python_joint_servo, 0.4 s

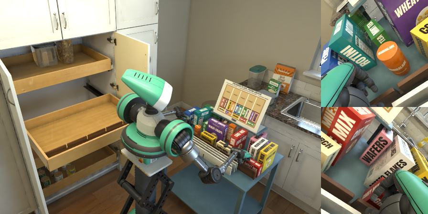R joints 24 33 -21 77 27 -43 15, 601 -320 883, 18 -1 -98, 98 0 18, 6, tips 15 32 124, 16 61 125, 6 44 74, -10 40 66, -22 39 59. L joints 34 26 -31 74 23 -57 22, 603 229 884, 0 0 -100, -100 1 0, 11, tips 15 -28 124, 15 -65 125, 6 -43 75, -10 -40 66, -21 -39 60. Torso joints 379. Base. Camera -830 -957 2153, 59 63 -50, 74 -67 4
right.servo_j([0.414, 0.580, -0.373, 1.338, 0.466, -0.756, 0.255])
right.gripper.move(0.006)
right.move_thumb(0.015, 0.032, 0.124)
right.move_index(0.016, 0.061, 0.125)
right.move_middle(0.006, 0.044, 0.074)
right.move_ring(-0.010, 0.040, 0.066)
right.move_little(-0.022, 0.039, 0.059)
left.servo_j([0.585, 0.451, -0.547, 1.284, 0.402, -1.003, 0.389])
left.gripper.move(0.011)
left.move_thumb(0.015, -0.028, 0.124)
left.move_index(0.015, -0.065, 0.125)
left.move_middle(0.006, -0.043, 0.075)
left.move_ring(-0.010, -0.040, 0.066)
left.move_little(-0.021, -0.039, 0.060)
torso.move(0.379)
base.move(0.000, 0.000, 0.000)

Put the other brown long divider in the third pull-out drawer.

right.servo_j([0.411, 0.557, -0.381, 1.286, 0.446, -0.707, 0.252])
right.gripper.move(0.007)
right.move_thumb(0.015, 0.031, 0.125)
right.move_index(0.015, 0.063, 0.125)
left.servo_j([0.580, 0.435, -0.554, 1.234, 0.390, -0.955, 0.383])
left.move_index(0.015, -0.066, 0.125)
base.move(0.000, 0.000, -0.001)
